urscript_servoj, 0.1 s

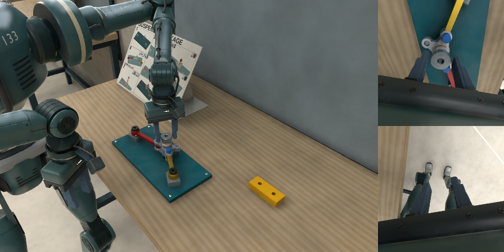R joints 97 10 -104 106 -86 76 70, 352 26 153, 0 0 -100, 41 -91 0, 38. L joints 10 94 -34 134 75 -70 -162, 277 355 95, 0 0 -100, -45 -89 0, 43. Torso joints 473. Base. Camera 859 -147 687, -56 58 -59, 72 69 -1
servoj([1.6966, 0.1828, -1.8116, 1.8563, -1.5074, 1.3271, 1.2245]) # right
rq_move(168) # right
servoj([0.1664, 1.6332, -0.5865, 2.3336, 1.3163, -1.2298, -2.8291]) # left
rq_move(156) # left
set_torso([0.473])
set_base([0.000, 0.000, 0.0000])

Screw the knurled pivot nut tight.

servoj([0.1725, 1.6309, -0.5868, 2.3341, 1.3195, -1.2354, -2.5376]) # left
set_base([0.000, 0.000, -0.0003])
